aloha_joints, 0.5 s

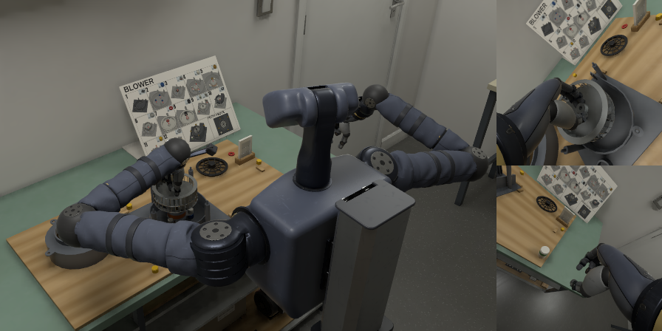R joints 121 111 -103 128 83 -74 14, 373 -445 184, 0 0 -100, 100 7 0, 12, tips 15 27 124, 15 66 125, 6 44 74, -10 40 66, -22 39 59. L joints 82 34 -81 114 53 -79 64, 528 55 131, 0 0 -100, -96 27 0, 15, tips 15 -32 124, 23 -63 125, 5 -62 125, -10 -43 56, -22 -42 51. Torso joints 631. Base. Camera -538 649 1050, 64 -52 -57, -62 -79 2
[1.428, 0.602, -1.421, 1.986, 0.917, -1.387, 1.120, 0.16, 0.015, -0.032, 0.124, 0.023, -0.063, 0.125, 0.005, -0.062, 0.125, -0.010, -0.043, 0.056, -0.022, -0.042, 0.051, 2.112, 1.940, -1.795, 2.232, 1.444, -1.283, 0.242, 0.13, 0.015, 0.027, 0.124, 0.015, 0.066, 0.125, 0.006, 0.044, 0.074, -0.010, 0.040, 0.066, -0.022, 0.039, 0.059, 0.631, 0.000, 0.000, 0.000]

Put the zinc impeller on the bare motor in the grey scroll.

[1.403, 0.613, -1.433, 1.995, 0.887, -1.370, 1.126, 0.01, 0.015, -0.045, 0.120, 0.023, -0.057, 0.123, 0.006, -0.055, 0.122, -0.010, -0.043, 0.056, -0.021, -0.042, 0.051, 2.112, 1.941, -1.795, 2.233, 1.444, -1.283, 0.241, 0.13, 0.015, 0.028, 0.124, 0.015, 0.066, 0.125, 0.006, 0.044, 0.074, -0.010, 0.040, 0.066, -0.021, 0.039, 0.059, 0.631, 0.000, 0.000, 0.000]
